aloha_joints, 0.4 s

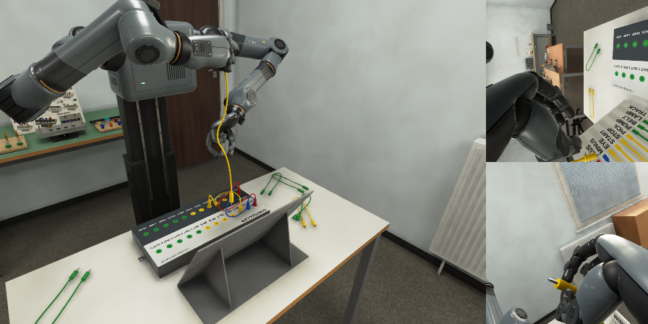R joints 50 55 -22 108 126 -62 24, 501 -15 653, -56 68 -46, 70 69 17, 1, tips 18 33 107, 25 56 109, 6 45 65, -13 42 58. L joints 36 82 -78 142 27 -11 -35, 405 53 343, 67 -32 -67, 43 90 0, 25, tips 17 -26 123, 25 -67 124, 6 -67 125, -13 -40 67. Torso joints 900. Base. Camera 1104 -448 763, -68 57 -46, 63 77 2
[0.633, 1.425, -1.364, 2.478, 0.475, -0.200, -0.614, 0.26, 0.017, -0.026, 0.123, 0.025, -0.067, 0.124, 0.006, -0.067, 0.125, -0.013, -0.040, 0.067, 0.873, 0.954, -0.382, 1.877, 2.206, -1.082, 0.424, 0.01, 0.018, 0.033, 0.107, 0.025, 0.056, 0.109, 0.006, 0.045, 0.065, -0.013, 0.042, 0.058, 0.900, 0.000, 0.000, 0.000]

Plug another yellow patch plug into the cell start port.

[0.709, 1.287, -1.430, 2.328, 0.525, -0.188, -0.651, 0.37, 0.017, -0.020, 0.123, 0.026, -0.073, 0.124, 0.006, -0.073, 0.125, -0.013, -0.040, 0.067, 0.873, 0.954, -0.382, 1.876, 2.206, -1.082, 0.424, 0.00, 0.019, 0.038, 0.105, 0.025, 0.053, 0.108, 0.006, 0.045, 0.065, -0.013, 0.042, 0.058, 0.900, 0.000, 0.000, 0.000]
